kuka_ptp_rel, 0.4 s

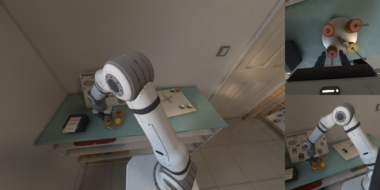R joints -47 27 109 0 44 53, 402 364 80, 0 0 -100, -11 -99 0, 44. Torso joints 455. Base. Camera 6 143 671, 72 -6 -69, -9 -100 0

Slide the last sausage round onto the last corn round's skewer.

PTP_REL {A1 1.07, A2 -5.35, A3 -2.90, A4 0.04, A5 8.25, A6 -2.23}
GRIP(56.2)
